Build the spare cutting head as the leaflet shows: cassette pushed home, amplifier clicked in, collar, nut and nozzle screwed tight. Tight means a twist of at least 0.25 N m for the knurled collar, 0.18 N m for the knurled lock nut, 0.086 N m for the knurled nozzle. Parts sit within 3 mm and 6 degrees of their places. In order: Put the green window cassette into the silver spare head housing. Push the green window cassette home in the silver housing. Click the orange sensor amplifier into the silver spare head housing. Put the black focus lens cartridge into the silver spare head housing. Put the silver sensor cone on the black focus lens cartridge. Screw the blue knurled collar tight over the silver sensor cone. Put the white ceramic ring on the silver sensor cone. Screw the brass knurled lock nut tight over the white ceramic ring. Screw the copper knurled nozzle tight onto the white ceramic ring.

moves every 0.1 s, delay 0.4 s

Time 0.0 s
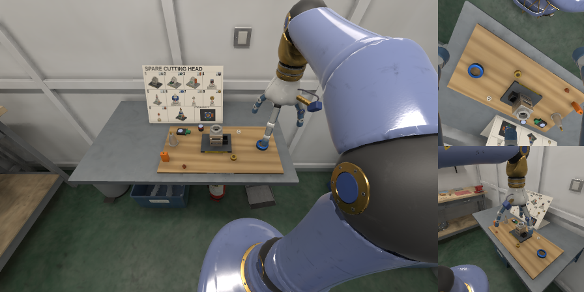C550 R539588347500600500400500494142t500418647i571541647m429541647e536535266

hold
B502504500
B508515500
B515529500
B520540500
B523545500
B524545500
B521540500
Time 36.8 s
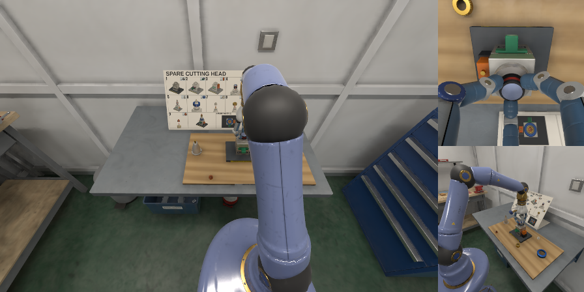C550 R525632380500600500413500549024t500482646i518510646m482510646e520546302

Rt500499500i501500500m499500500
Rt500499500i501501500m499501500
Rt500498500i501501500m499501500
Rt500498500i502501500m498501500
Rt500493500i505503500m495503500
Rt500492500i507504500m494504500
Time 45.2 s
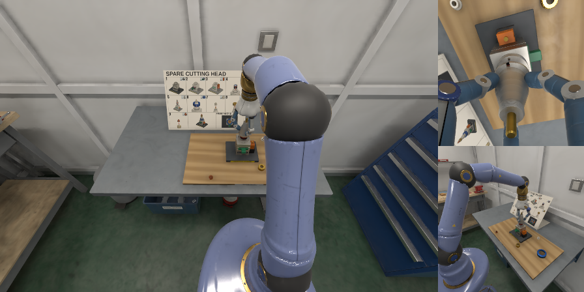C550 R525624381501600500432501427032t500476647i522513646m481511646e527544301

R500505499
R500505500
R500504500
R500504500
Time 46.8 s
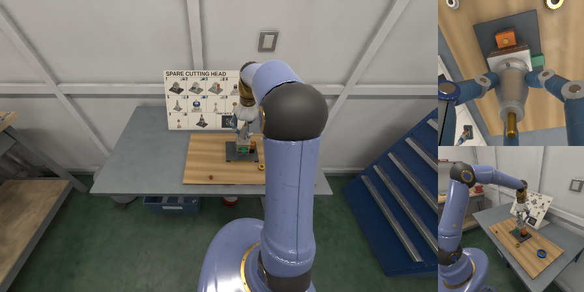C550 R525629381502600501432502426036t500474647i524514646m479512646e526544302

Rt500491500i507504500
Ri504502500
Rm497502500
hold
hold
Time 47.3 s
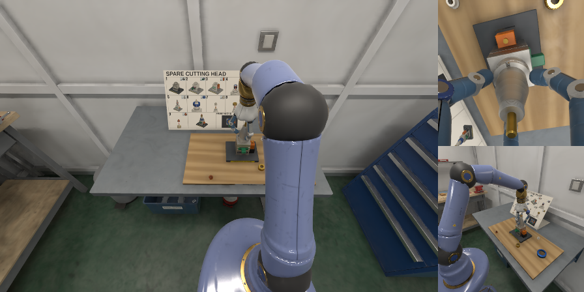C550 R525629381502600501432502426055t500464647i532518647m470517646e526544302

hold
R500498499
R500489499
R501478500
R502466501
R505461504t500498500i502501500m498501500e499500499
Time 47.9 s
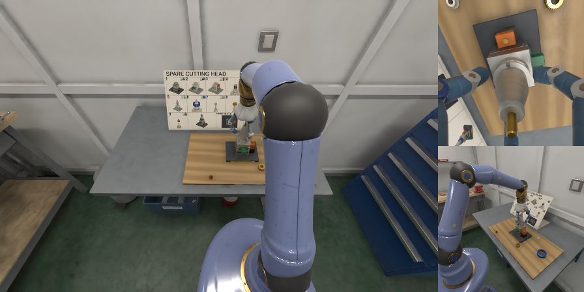C550 R525629380502600501432502426057t500463647i532518647m468518646e526544301

R518478516499499500500t500492500i507504500m493504500
R532501528t500491500i508505500m492505500
R542517528
R546524517500499501500
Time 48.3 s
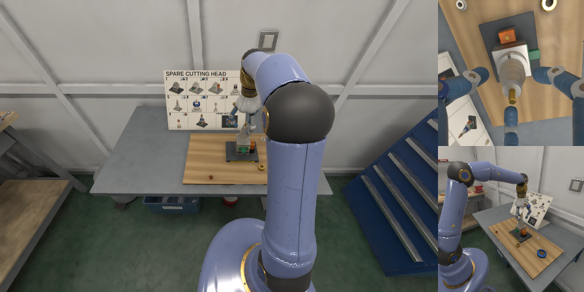C550 R527614382502600501433502426059t500462647i533519647m468519646e527543300

R545527502
R543531491501499500500
R542533484
R541534481500499500500
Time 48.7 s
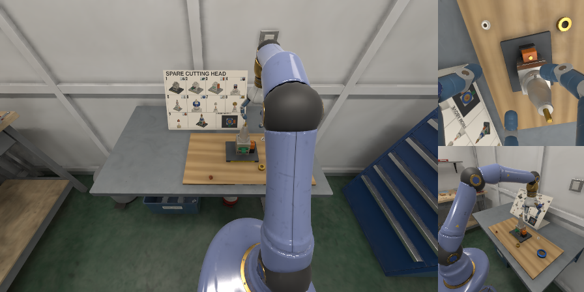C550 R542620391501600500434500425075t500454647i540523647m461523646e531549311

R541534481500499500500
R541534481
R538531483e512504505
R533527486500499500500e514505505
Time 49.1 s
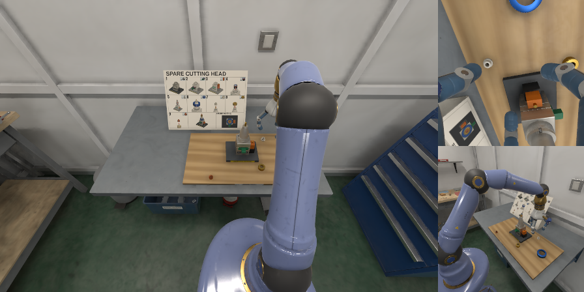C550 R561634386500600500435500424076t500454647i540523647m460523646e538549311

R525520489e517504502
R518513492e516502499
R510506496
R503502499
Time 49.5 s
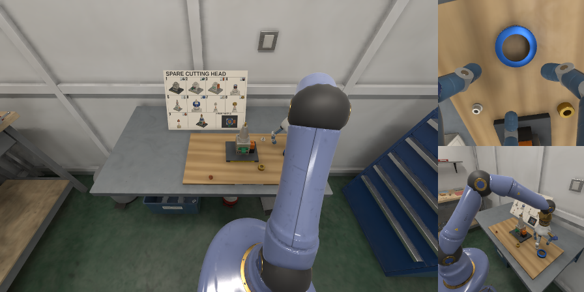C550 R578649378500600499436499423076t500454647i540523647m460523646e544551312

hold
hold
hold
R499509499e505502501
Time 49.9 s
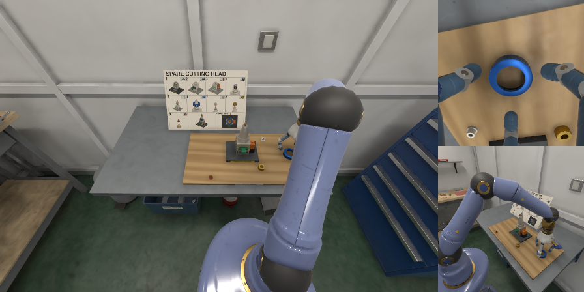C550 R582652377500600500436500423076t500454647i540523647m460523646e549552312

R499517499e509504502
R500516500e509504503
R500511501e506503502
R500505500
hold
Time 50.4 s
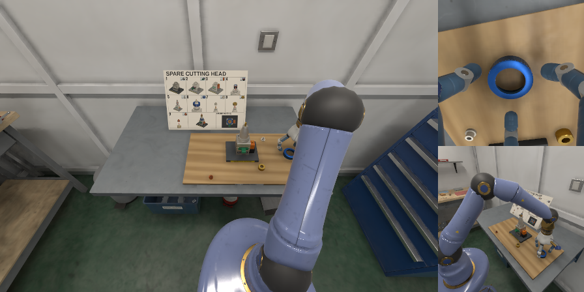C550 R582655376500600500436500423076t500454647i540523647m460523646e550552313

hold
Rt500505500i496497500m504497500
hold
Rt500505500i496497500
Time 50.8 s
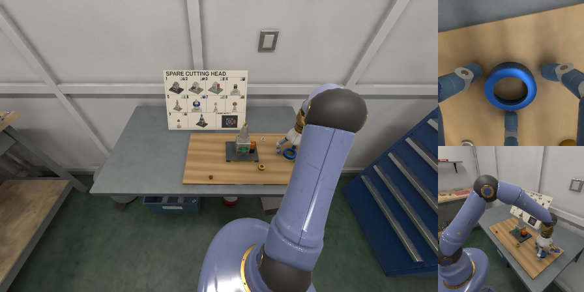C550 R582658377500600500436500423076t500454647i540523647m460523646e552553314

Rt500506500i496498500m504498500
Rt500506500i495498500m504498500
Rt500506500i495498500m504498500
Rt500506500i495497500m504498500
Rt500506500i496497500m504498500
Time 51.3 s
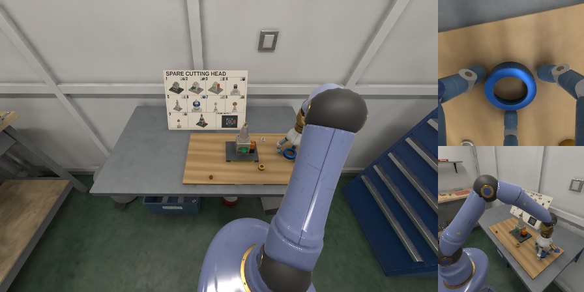C550 R582658377500600500436500423066t500460647i536520647m464520646e552553314

Rt500501499i500499500m504498500
Rt500500499m504498500
Rt500506498i495497498m504498499
Rt500511498i489494497m508495498
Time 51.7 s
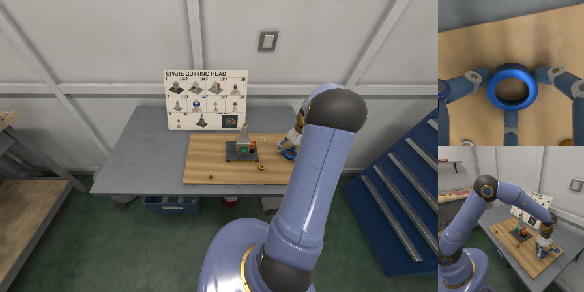C550 R582658377500600500436500423055t500466647i532519647m469518647e552553314

Rt500515496i484491495m513492495
Ri484490495
Ri485489495
R500496500
R499489500
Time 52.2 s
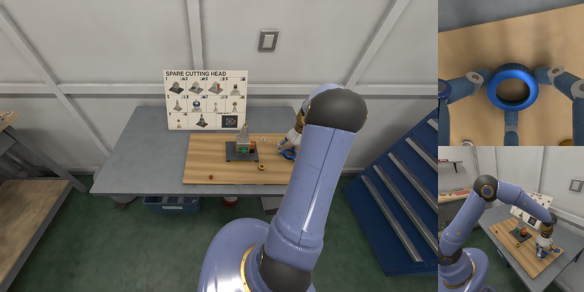C550 R582658377500600500436500423053t500468647i531519646m470518647e552553314

R495483500500498500500
R487478501500496500500
R478474502500493500500
R470468503500490500500
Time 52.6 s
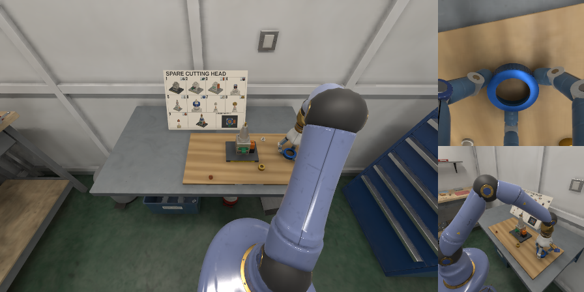C550 R582656377500600500436500423052t500468647i531519646m471517646e552553313

R465464504500488500500
R463460503500488500500
R462459502499488501500
R462459501499488501500
